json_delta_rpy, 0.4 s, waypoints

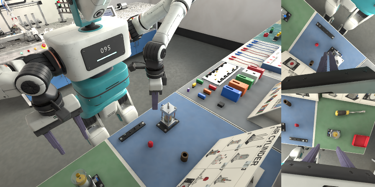R 304 -288 233, 0 0 -100, -8 -100 0, 71. L 362 58 184, -1 0 -100, -70 72 0, 9. Base. Camera 696 -318 684, -57 51 -65, 71 70 -7

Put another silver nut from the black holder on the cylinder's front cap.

{"right": {"position": {"x": -0.2, "y": -0.1, "z": 0.2}, "rotation": {"roll": 0.0, "pitch": 0.1, "yaw": 0.0}}, "left": {"position": {"x": 37.4, "y": 46.9, "z": -6.7}, "rotation": {"roll": 0.5, "pitch": -0.4, "yaw": 27.4}, "grip": 0.00}, "base": {"forward": -0.1, "left": 0.0, "turn_left": 0.0}}
